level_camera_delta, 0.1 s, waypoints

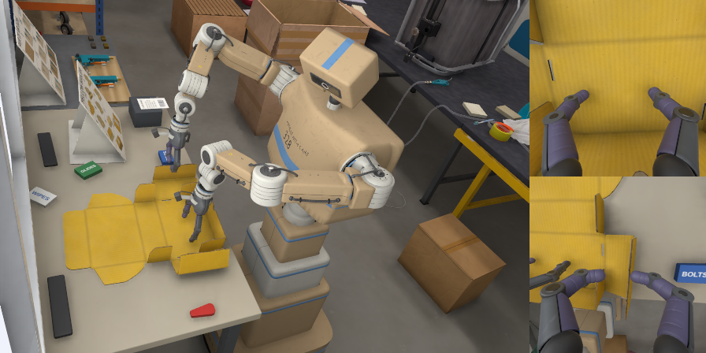R -107 1032 1242, -9 98 -17, -34 13 93, 33, tips 0 -25 130, 0 25 131. L -13 1118 1060, -20 98 -7, -34 -1 94, 89, tips 0 54 146, 0 -52 147. Base. Camera 1942, 13 62 77, 98 -21 0

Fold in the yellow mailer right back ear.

R490500490500500500501t500500500i500500500 L498500506500500500517t500513500i500486500 B500500500
